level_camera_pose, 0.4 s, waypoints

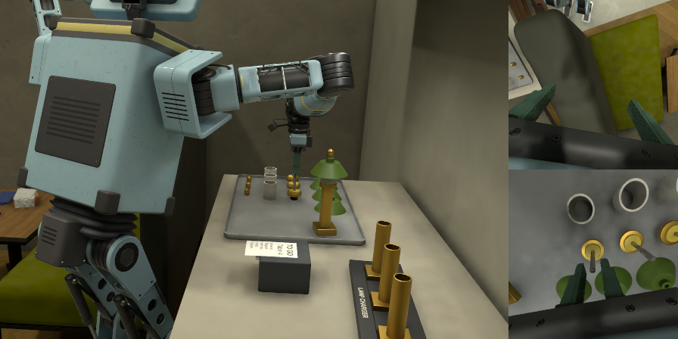R 152 456 1589, 0 100 0, 4 0 100, 23. L -375 170 1794, 0 100 0, -84 0 54, 110. Base. Camera 1382, 1 28 96, 100 -4 0
R538614647500600500504500600023 L406542699500600500416500554110 B500500500

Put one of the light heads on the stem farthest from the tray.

R538618647500600500504500600023
